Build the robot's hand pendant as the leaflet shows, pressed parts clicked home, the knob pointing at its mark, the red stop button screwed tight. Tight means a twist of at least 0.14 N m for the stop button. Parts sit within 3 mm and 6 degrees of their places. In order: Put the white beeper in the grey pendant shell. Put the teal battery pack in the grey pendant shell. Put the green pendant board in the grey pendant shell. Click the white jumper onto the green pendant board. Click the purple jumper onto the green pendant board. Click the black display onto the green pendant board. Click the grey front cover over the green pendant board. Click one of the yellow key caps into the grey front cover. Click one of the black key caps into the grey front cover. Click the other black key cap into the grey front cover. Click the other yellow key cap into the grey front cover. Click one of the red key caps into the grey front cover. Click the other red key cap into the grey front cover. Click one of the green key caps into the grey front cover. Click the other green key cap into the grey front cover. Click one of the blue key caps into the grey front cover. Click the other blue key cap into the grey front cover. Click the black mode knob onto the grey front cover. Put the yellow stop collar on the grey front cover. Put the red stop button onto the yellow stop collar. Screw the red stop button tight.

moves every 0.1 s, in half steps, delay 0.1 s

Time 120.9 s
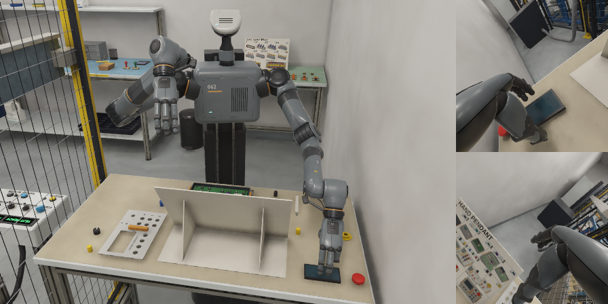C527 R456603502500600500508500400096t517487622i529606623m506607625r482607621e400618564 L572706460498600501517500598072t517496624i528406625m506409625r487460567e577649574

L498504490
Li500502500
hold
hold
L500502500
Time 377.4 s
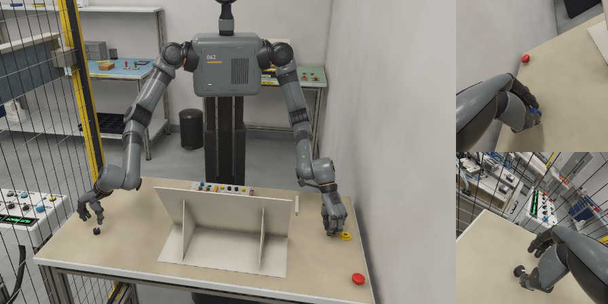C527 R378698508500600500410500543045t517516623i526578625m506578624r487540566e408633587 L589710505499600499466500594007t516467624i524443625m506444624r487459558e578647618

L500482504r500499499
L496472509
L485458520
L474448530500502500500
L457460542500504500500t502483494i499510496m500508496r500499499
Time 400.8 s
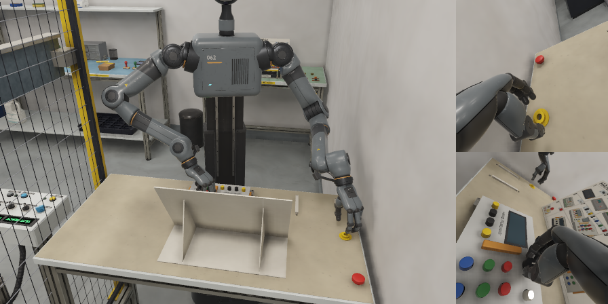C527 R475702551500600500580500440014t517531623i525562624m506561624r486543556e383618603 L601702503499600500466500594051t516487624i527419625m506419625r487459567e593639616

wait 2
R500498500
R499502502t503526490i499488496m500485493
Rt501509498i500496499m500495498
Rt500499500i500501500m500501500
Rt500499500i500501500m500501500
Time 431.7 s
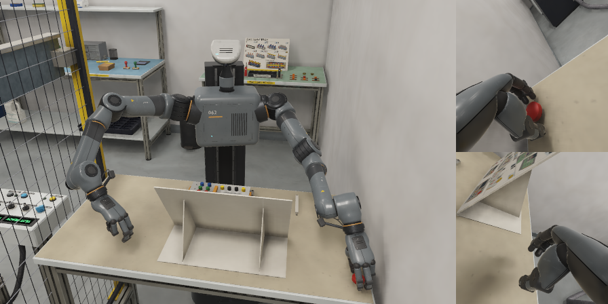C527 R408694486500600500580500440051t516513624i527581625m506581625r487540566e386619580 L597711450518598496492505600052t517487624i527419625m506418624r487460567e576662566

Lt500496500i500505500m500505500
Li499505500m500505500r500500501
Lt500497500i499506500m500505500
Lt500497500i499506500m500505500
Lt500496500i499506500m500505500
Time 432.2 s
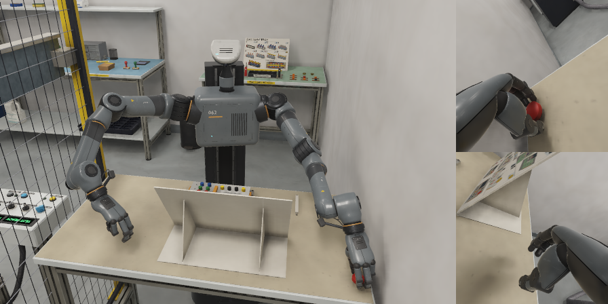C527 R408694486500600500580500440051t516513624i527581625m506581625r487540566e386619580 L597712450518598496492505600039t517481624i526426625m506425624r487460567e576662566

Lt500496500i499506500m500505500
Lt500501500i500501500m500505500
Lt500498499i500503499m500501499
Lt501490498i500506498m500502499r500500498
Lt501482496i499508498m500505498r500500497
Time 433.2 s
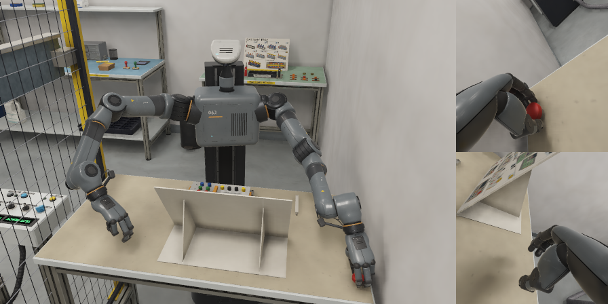C527 R408694486500600500580500440051t516513624i527581625m506581625r487540566e386619580 L597712450518598496492505600030t516478623i525431625m506431624r487460563e576662566

Lt502485497r500500497
L500498500i499509498
L500494500t502484497r500499498
L500490500
L499484502m500507498r500499499
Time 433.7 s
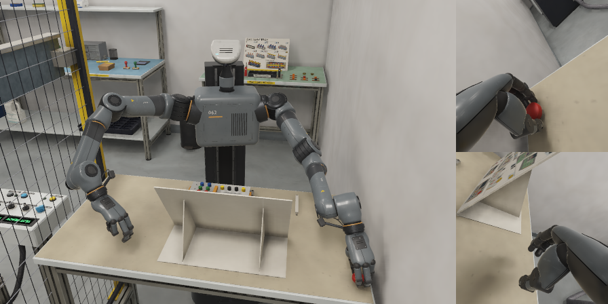C527 R408694486500600500580500440051t516513624i527581625m506581625r487540566e386619580 L597711450518598496492505600030t516478623i525432625m506431624r487460558e576662566

L498482504i499510498r500499499
L497486507t502483496r500499499
L494488513r500499499
L490484522t503482496i499510497
L488478532
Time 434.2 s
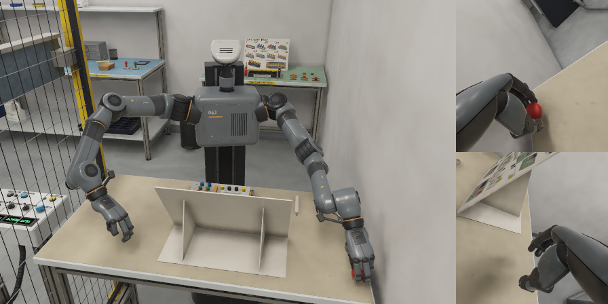C527 R408694486500600500580500440051t516513624i527581625m506581625r487540566e386619580 L596707452518598496492505600030t516478623i525432625m506431624r487458557e579664568

L489480541
L493486545
L493492545
L493496547
L494496543
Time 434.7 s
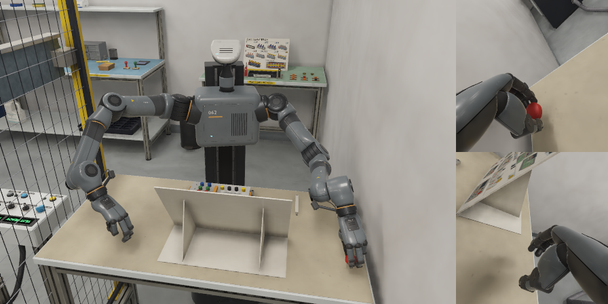C527 R408694486500600500580500440051t516513624i527581625m506581625r487540566e386619580 L593703462518598496492506599030t517478623i525432625m506431624r486457557e588672577

L495494537
L497496527
L497500516
hold
hold
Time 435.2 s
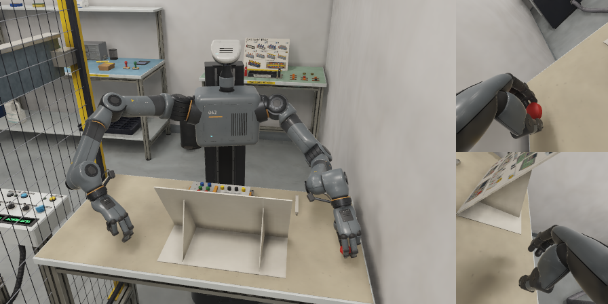C527 R408694486500600500580500440051t516513624i527581625m506581625r487540566e386619580 L592702471518598496492506600030t517478623i525432625m506431624r486457557e593677584

hold
R500498500
R500494500 Le504494500
R500490500
R500486500e500488500 L500500500e501490503
R502482501e500480500 Le498486504
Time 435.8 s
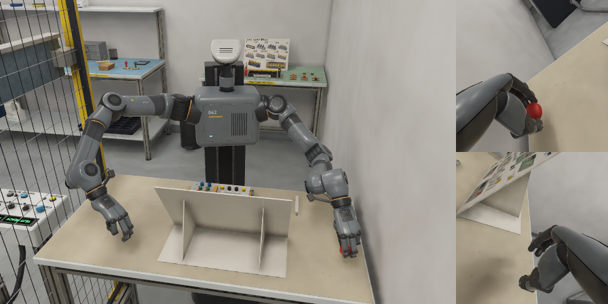C527 R408693486500600500580500440051t516513624i527581625m506581625r487540566e386619580 L592702471518598496492505600030t517478623i525432625m506431624r486457557e593676584

R502478501e500474500 Le498482505
R499474502e500474500 Le498482505
R500470500e500470500 Le495480507
R500466500e500466500 Le495478507
R500464500e500464500 Le495474507
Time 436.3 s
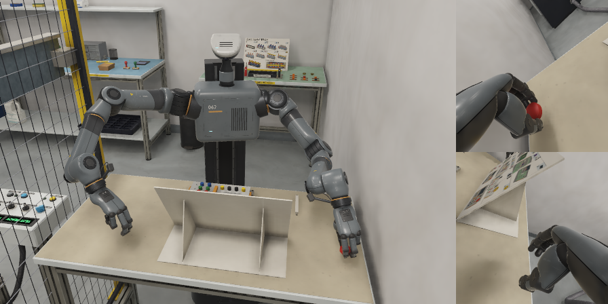C527 R408686486500600500580500440051t516513624i527581625m506581625r487540566e386612580 L592702471518598496492505600030t517478623i525432625m506431624r486457557e593672585

R500460500e500460500 Le495472507
R499458502e500458500 Le493470506
R499458502e500458500 Le493470506
R500456500e500458500 Le493470506
R500454500e500458500 Le491470505
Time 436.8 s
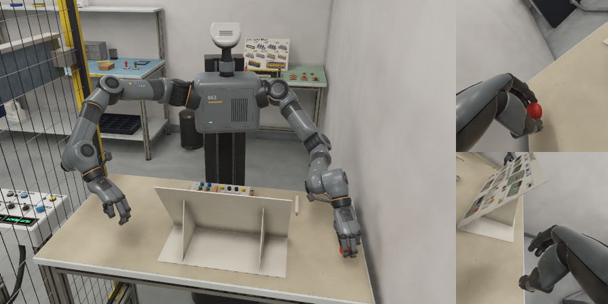C527 R408675486500600500580500440051t516513624i527581625m506581625r487540566e386601580 L592702471518598497492505600030t517478623i525432625m506431624r486457557e591664587

R502454501e500458500 Le492470503
R500456500e500460500 Le492470503
R500458500e500460500 Le490470502
R500458500e500458500 Le490468502
R500460500e500460500 Le490468502
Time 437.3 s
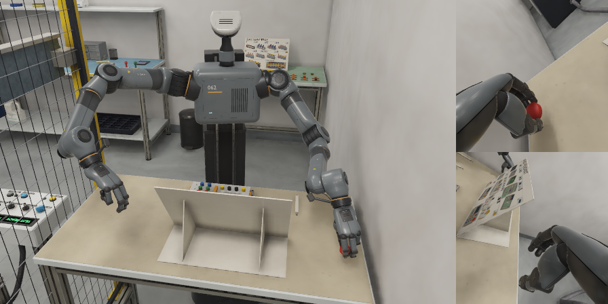C527 R408663486500600500580500440051t516513624i527581625m506581625r487540566e386590580 L592702471517598496492505600030t517478623i525432625m506431624r486457557e589655587

R500464500e500462500 Le489468500
R501468503e501462498 Le489466500
R499470502e501464498 Le489466500
R500472500e501470498 Le490472498
R500476500e500476500 Le492480499
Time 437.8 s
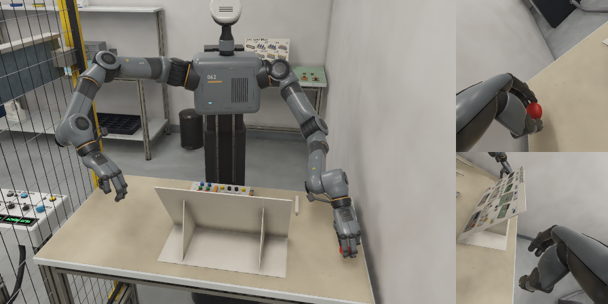C527 R408654486500600500580500440051t516513624i527581625m506581625r487540566e386579580 L592702471517598496492505600030t517478623i525432625m506431624r486457557e586646587

R500482500e500482500 L500498500e494486499
R500486500
R500488500e500490500 Le498492499
hold
hold
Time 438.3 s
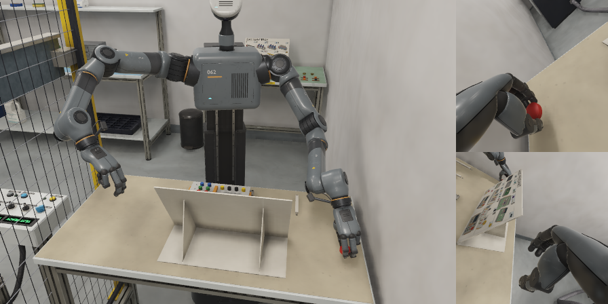C527 R408649486500600500580500440051t516513624i527581625m506581625r487540566e386575580 L592702471518598496492505600030t517478623i525432625m506431624r486457557e584643586

hold
hold
hold
hold
Le519484497
Le533470495
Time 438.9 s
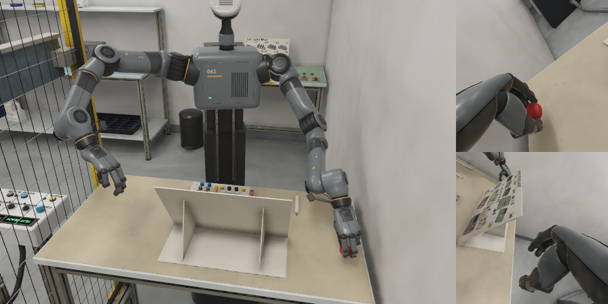C527 R408649486500600500580500440051t516513624i527581625m506581625r487540566e386575580 L592702471517598496492505600030t517478623i525432625m506431624r486457557e584642586

L500498500e536466494
L499498502500500500500e532468492
Le527466492
L500498500e525462489
Le521462487
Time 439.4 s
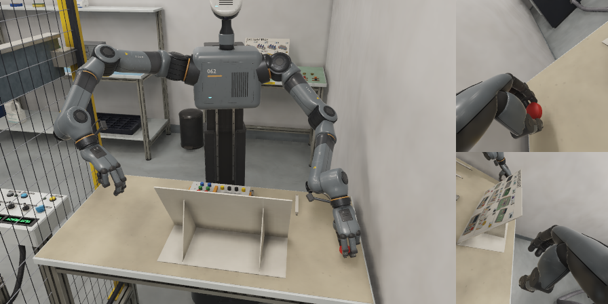C527 R408649486500600500580500440051t516513624i527581625m506581625r487540566e386574580 L592702471518598496492505600030t517478623i525432625m506431624r486457557e592634585

Le519462486
L499500506e518468493
L498500519
L497498538
L497494557
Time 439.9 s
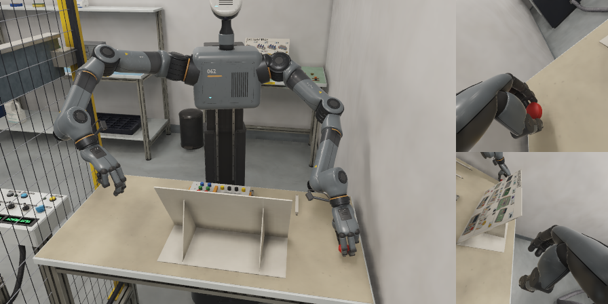C527 R408649486500600500580500440051t516513624i527581625m506581625r487540566e386574580 L592702474518598496492505600030t517478623i525432625m506431624r486457557e598626584

L495492570502500501500
L493492576
L489492580e548482556
L488492582502500501500
R500500500 L480492581
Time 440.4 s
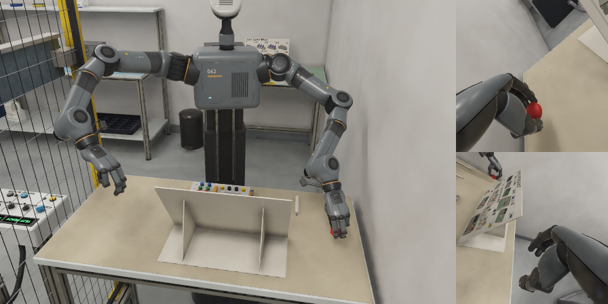C527 R408649486500600500580500440051t516513624i527581625m506581625r487540566e386575580 L589700494518598497492505600030t517478623i525432625m506431624r486457557e610624598

L467492575
L457492568502500501500
L451494568
L448494569
L451492568e509494524
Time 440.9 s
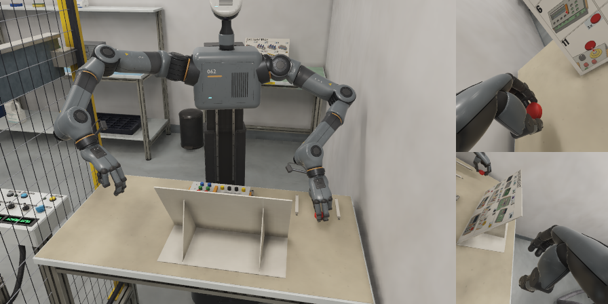C527 R408649486500600500580500440051t516513624i527581625m506581625r487540566e386575580 L579698513517598497492504600030t517478623i525432625m506431624r486457557e617621610

L451492568
L450494565
L445494561
L440494557
L434496550502502501500
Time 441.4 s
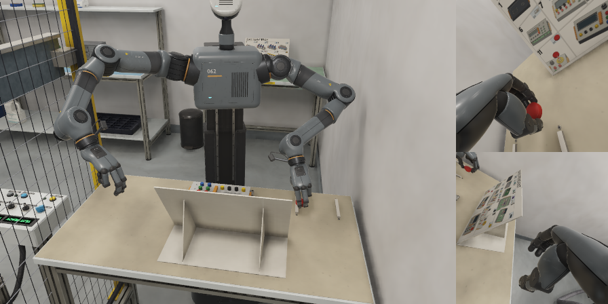C527 R408649486500600500580500440051t516513624i527581625m506581625r487540566e386575580 L564696531517598497492504600030t517478623i525432625m506431624r486457557e618622616

L426498540e480534487
L421500531
L417498525500502500500
L417496525
L421496526500502500500e460542472
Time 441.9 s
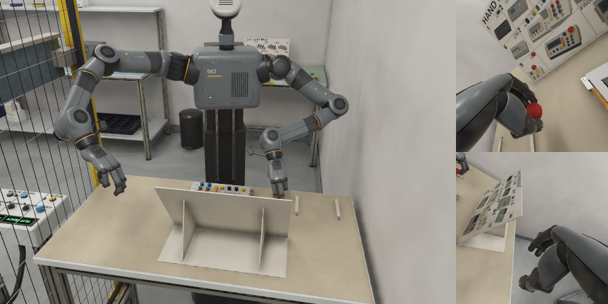C527 R408649486500600500580500440051t516513624i527581625m506581625r487540566e386575580 L543695540517599497493504600030t517478623i525432625m506431624r486457557e612633613

L423496527500502500500
L422496525500504500500
L419498526
L419500526e440538474
L420500524502502501500t501482496m500507498
